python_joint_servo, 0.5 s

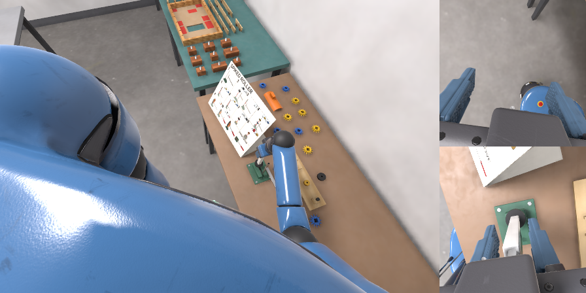R joints -30 15 82 5 -83 -19, 504 54 948, 17 20 -97, 76 -65 0, 40. L joints 87 -10 128 24 -106 -58, 182 517 1056, 40 15 -91, 34 -94 0, 94. Torso joints 841. Base. Camera 85 33 1747, 39 23 -89, 51 -86 0
right.servo_j([-0.527, 0.257, 1.430, 0.089, -1.441, -0.330])
right.gripper.move(0.040)
left.servo_j([1.519, -0.179, 2.241, 0.416, -1.856, -1.008])
left.gripper.move(0.094)
torso.move(0.841)
base.move(0.000, 0.000, 0.000)

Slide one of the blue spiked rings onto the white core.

right.servo_j([-0.511, 0.209, 1.598, 0.077, -1.593, -0.336])
left.servo_j([1.520, -0.180, 2.242, 0.417, -1.856, -1.009])
